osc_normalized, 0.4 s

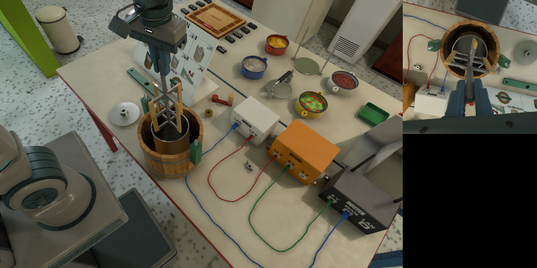R 417 4 416, 0 -1 -100, -41 91 -1, 11. Base. Camera 220 -376 786, 36 41 -84, 79 -61 4

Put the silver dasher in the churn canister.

[-0.007, -0.005, -0.201, -0.002, -0.019, 0.000, 1.00, 0.000, 0.000, 0.000]
